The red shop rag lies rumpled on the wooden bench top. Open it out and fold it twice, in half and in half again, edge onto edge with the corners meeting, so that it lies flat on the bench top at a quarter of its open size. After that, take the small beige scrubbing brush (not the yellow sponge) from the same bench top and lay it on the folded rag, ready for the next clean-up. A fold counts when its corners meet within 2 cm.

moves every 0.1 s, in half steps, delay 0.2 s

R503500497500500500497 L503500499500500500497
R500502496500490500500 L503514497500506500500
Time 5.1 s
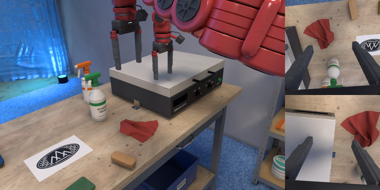C526 R519588469500600500430500429080e565516451 L487560425500600500430500429080e509499381

R496502489500474500491 L505534498500516500494
R492504483500454500500e489498495 L506564496500530500500e502546501
R487506474500436500494 L509586495500542500494
R486510472500424500500 L509600495500550500500
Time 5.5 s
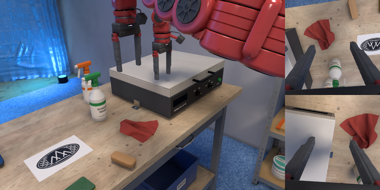C526 R518588467500600500440500420071e564516450 L487565425500600500424500435071e509502380

R486510469500420500494 L509602495502554501494
R490510473500430500500 L506588496502546501500
R494510480500446500500 L507566499502536501500
R497510488500460500500 L506544501501528503500
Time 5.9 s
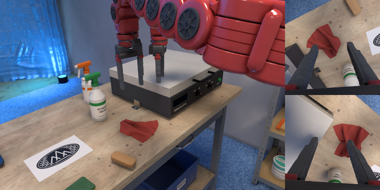C526 R514590462500600500483500401059e562516447 L488583424501600500407501462059e510512380

R500510491500466500500 L505536502503524503500
R498510490500468500500 L505536498501520503500
R497514488500460500495 L505542494500526500495
R494520484499444502500 L504546495500536500500
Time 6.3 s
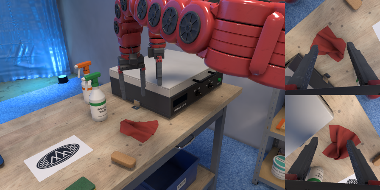C526 R513591461500600500508500400059e561517446 L489591424500600500403500478059e511516380

R494528484499428502489 L506552496502548501489
R493534486499420502500 L508554497502552501500e535628514
R495536487502418501495 L508552497502552501495e563670526
R497542488502418501500 L508554493502552501500e567676522
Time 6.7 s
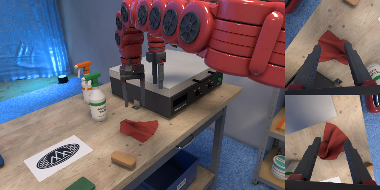C526 R512596458500600499547499412048e559519444 L490600424501600499400501504048e511519381

R497540492504420500495 L496560474503552499495e559644516
R499548493510422498500 L503580460503552493500e548620505
R498556490521426497494 L510582465509552489494e534594493
R503566493536430494500e492518446 L508566482520548489500e515570487
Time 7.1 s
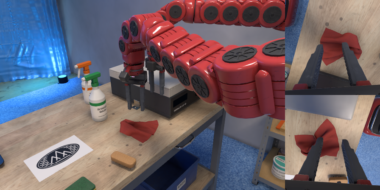C526 R511604456501600502584500446038e557524441 L490608425500600502406499535038e520541383

R502570496546434495495e496526432 L506552492526544487495e501558483
R503576497550434496500e495528425 L506550496529542485500e488558477
R502570496546440497497 L508546497526538486497
R503560497538450498500 L505536498523532488500
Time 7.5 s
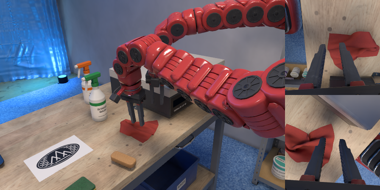C526 R511616456499596526599505487027e556528430 L492619423511598515421500561027e521554380

R503540497527466499500 L503524497517522492500
R503520497515482500500 L503512499
hold
R504502502 L504500500502500501500
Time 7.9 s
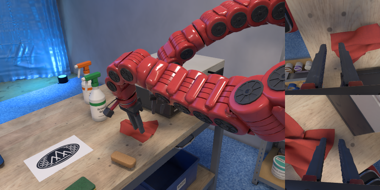C526 R511625455492590542599503513024e555531421 L492624423520595524431497572024e517558375

hold
hold
L503500499
hold
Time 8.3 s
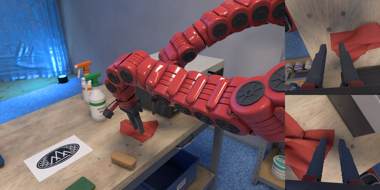C526 R511625455491590543599504513024e555531421 L492624423520595524431496572024e517559375

hold
R504500500 L507500499
hold
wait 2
R500518504500498500500 L506522505
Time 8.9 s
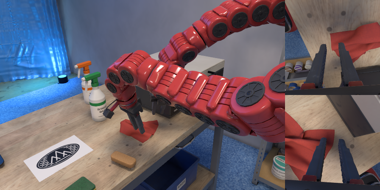C526 R511625455491590543599504513024e555531421 L492624423520595524431496572024e518559376

R497538512500496500500 L510542511500502500500
R494558519500494500500 L515562516
R494564522 L516568518
R497554521500496500500 L513558515500502500500
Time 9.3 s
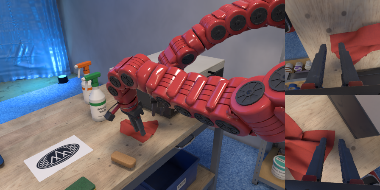C526 R510630457491590543599503515024e554536423 L493630425520595524432496573024e517561376

R500538515 L513540510
R501518512 L509520504
R504510502
R504504500 L504502500
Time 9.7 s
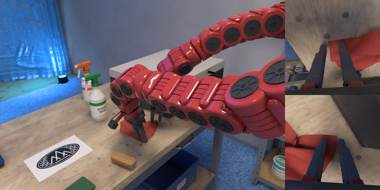C526 R509638461490590542599503516024e554544425 L495639427521595523432497574024e515564376

hold
hold
hold
hold
R503502499
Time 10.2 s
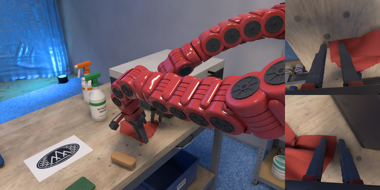C526 R509638461490590543599503516024e554545425 L495639427521595524432496574024e515564376

L504504500
R502506501
L504506500
R501506503 L504506502
R502506501 L504506500
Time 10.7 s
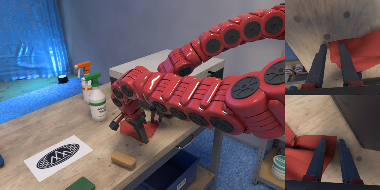C526 R509639461490590543599503516024e554546425 L495639427521595524432496574024e515564376

R502506501500500500493 L504506502499500502493
R499506502
R499506502500500500486 L502506501500500500487
R500506500 L502506501
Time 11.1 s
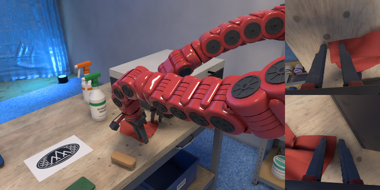C526 R509639461490590543599503516017e554546426 L495639428520595524432496573021e515564376

R500506500500500500495 L502506501498500499494
R500506500500500500495 L502506501498500499494
R500506500 L502506501
R497506501
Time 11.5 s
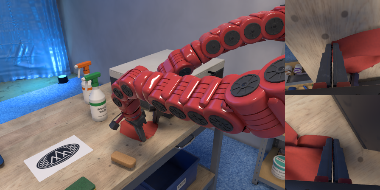C526 R509639461490590543599504516002e554547425 L495639428520595524432496573002e515564377

L500506500
hold
hold
hold
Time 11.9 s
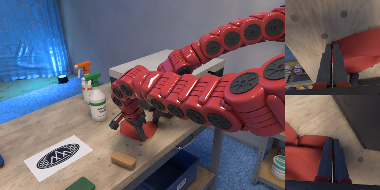C526 R508639461490590543599503516002e554547425 L495639428520595524432496573002e514564377

R493484501498510508500 L497488501504500506500
R490460502499522517500 L489464504509498513500
R482428505500536529500 L479430508515498520500
R484406506499544535500 L469406510520496524500
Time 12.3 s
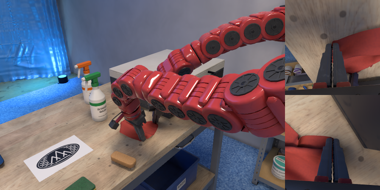C526 R507637461489590543599507511002e554544425 L494637429517595526432492573002e517564376

R476396509498552534500 L456398510518494524500e541474521
R467396514492554532500 L439398514514494522500e509476524
R451400515489554530500 L419400524512496521500e464468512
R443404518488552527500 L409400531511496518500e432450495
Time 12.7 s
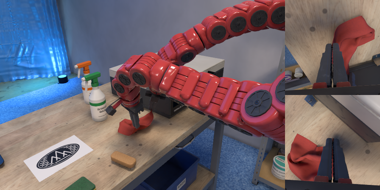C526 R503619463483587546594528481002e556533426 L486619431503593537432475569002e526560379

R442406517486552526500 L403402530510496518500
R448408518487552525500 L407402526510496516500
R459420517490546522500 L423416520509496513500
R468436512493534516500 L442432517508496510500
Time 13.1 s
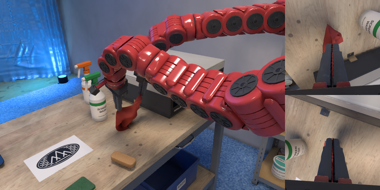C526 R492601466483589543577539450002e552530427 L468602436492591542434464566002e513550377

R484462506495520511500 L466460511
L487480505
R501494503 L499494502
R504498502502500501500
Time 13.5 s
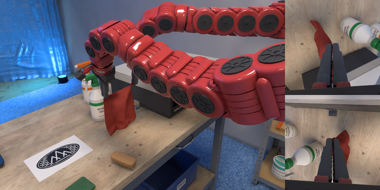C526 R487593467483589542565542436002e548527426 L460593439487589544435459564002e506542376

L503502499501500503500
hold
hold
R504500500
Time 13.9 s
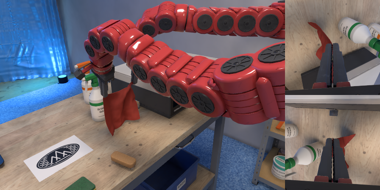C526 R487593467483589542565542437002e547527426 L460593438486588545435458563002e506543375

L504498500
hold
hold
R507500499 L504500500
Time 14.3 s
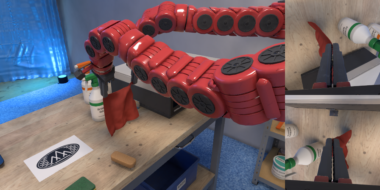C526 R487593467483589542565543437002e547527426 L460593438486588545435458563002e506543375

hold
hold
hold
L504500500
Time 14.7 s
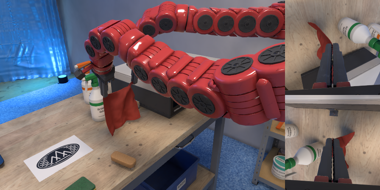C526 R487592467483589543565543437002e548528426 L460593439486588545435458563002e506543376

hold
hold
hold
hold
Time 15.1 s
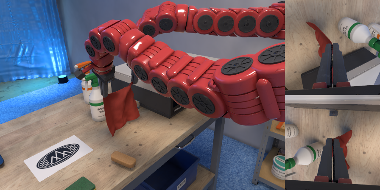C526 R487592467483589543565543437002e548528426 L460593439486588545435458563002e506543376

hold
hold
hold
hold
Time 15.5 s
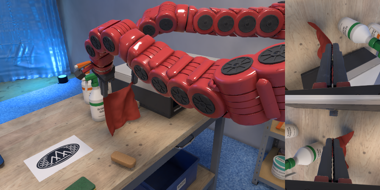C526 R487592467483589543565543437002e548528426 L460593439486588545435458563002e506543376

hold
hold
hold
hold
hold
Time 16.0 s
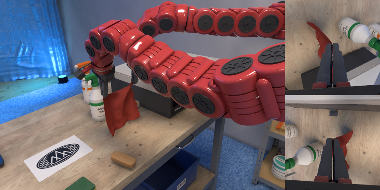C526 R487592467483589543565543437002e548528426 L460593439486588545435458563002e506543376

hold
Le495502506
Le500512515
Le499520522
Le499520522
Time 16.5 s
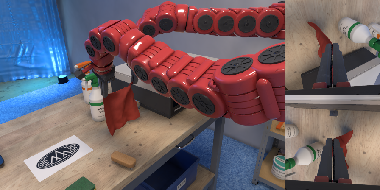C526 R487592467483589543565543437002e548528426 L460592439486588545435458563002e507544377

R504502500 Le494516517
hold
Le491506509
Le490508508
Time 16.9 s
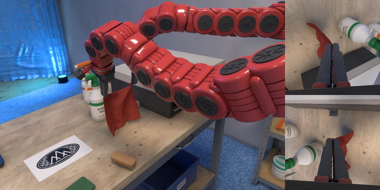C526 R487593467483589542565543437002e548528426 L460592438486588545435458563002e507549379

R504500500 L504502500
hold
Le487500499
L503500499e486500498
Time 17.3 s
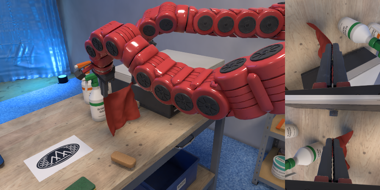C526 R487593467483589542565543437002e548528426 L460593438486588545435458563002e507551380

Le485500495
Le485498495
Le484496493
Le484492491
